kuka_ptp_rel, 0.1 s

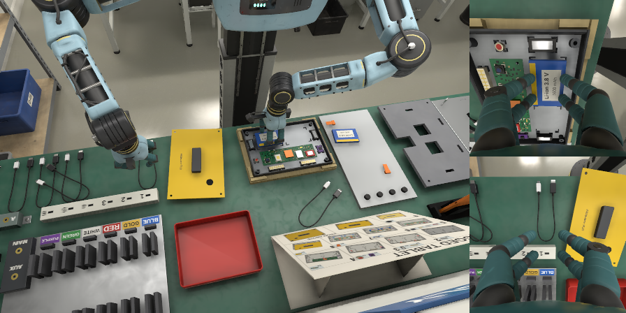R joints 73 80 -95 101 88 -83 -70, 361 -423 941, -25 -1 -97, -2 100 0, 31, tips 19 -24 131, 19 24 131, -19 24 131, -19 -24 131. L joints 70 13 -113 107 -119 71 -76, 286 -11 852, 0 0 -100, -100 -1 0, 36, tips 19 25 131, 19 -26 131, -19 -26 131, -19 26 131. Torso joints 800. Base. Camera 797 -270 1631, -49 14 -86, 20 98 5

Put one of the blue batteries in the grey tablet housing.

L: PTP_REL {A1 -0.11, A2 -0.10, A3 -0.07, A4 -0.20, A5 -0.02, A6 -0.05, A7 -0.01}
L: GRIP(20.9)
